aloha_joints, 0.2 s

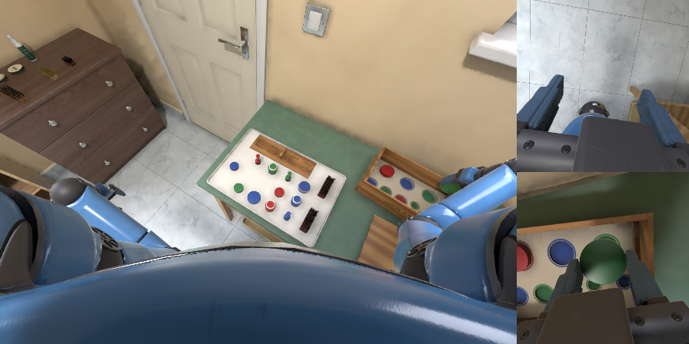R joints 60 32 76 8 -93 -26, 408 -715 138, 25 -15 -96, -53 -85 0, 56. L joints 56 1 117 0 -101 1, 304 554 118, 16 25 -96, 84 -54 0, 94. Torso joints 671. Base. Camera 94 2 817, 46 1 -89, 3 -100 0
[0.985, 0.017, 2.048, -0.004, -1.768, 0.010, 1.00, 1.042, 0.564, 1.322, 0.139, -1.623, -0.452, 0.60, 0.671, 0.000, 0.000, 0.000]

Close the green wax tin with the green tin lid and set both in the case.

[0.985, 0.017, 2.048, -0.004, -1.768, 0.010, 1.00, 1.042, 0.549, 1.275, 0.139, -1.560, -0.461, 0.49, 0.671, 0.000, 0.000, 0.000]
